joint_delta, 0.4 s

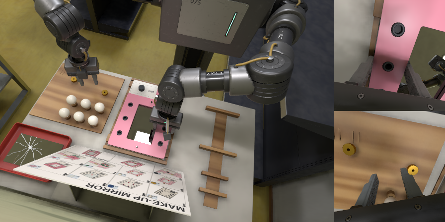R joints 121 70 -128 137 -77 1 -46, 341 -419 71, 0 0 -100, -34 94 0, 44. L joints 100 -14 -111 85 -68 12 6, 457 -78 33, 0 0 -100, -5 -100 0, 59. Torso joints 662. Base. Camera 779 -81 767, -48 0 -88, -18 98 10

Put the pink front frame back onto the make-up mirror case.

L499499499498500500500515 B500500500
